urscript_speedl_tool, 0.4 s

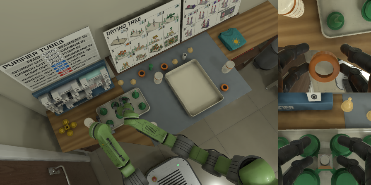R -127 1287 365, -31 76 56, 87 0 49, 40, tips 18 -28 147, 18 28 147, -18 28 146, -18 -28 146. L -212 1241 178, -5 99 13, 95 1 32, 48, tips 18 32 147, 18 -32 146, -18 -32 147, -18 32 147. Base. Camera 1397, 0 95 33, 100 1 0

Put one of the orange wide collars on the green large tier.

speedl(in_tool([0.142, 0.001, -0.171, 0.00, 0.00, 0.00]), a=5) # right
rq_move(174) # right
set_thumb([0.000, 0.000, 0.000]) # right
set_index([0.000, 0.000, 0.000]) # right
set_middle([0.000, 0.000, 0.000]) # right
set_ring([0.000, 0.000, 0.000]) # right
speedl(in_tool([-0.001, 0.000, -0.001, 0.00, 0.00, 0.00]), a=5) # left
rq_move(157) # left
set_thumb([0.000, 0.000, 0.000]) # left
set_index([0.000, 0.000, 0.000]) # left
set_middle([0.000, 0.000, 0.000]) # left
set_ring([0.000, 0.001, 0.002]) # left
set_base([0.000, 0.000, 0.000])
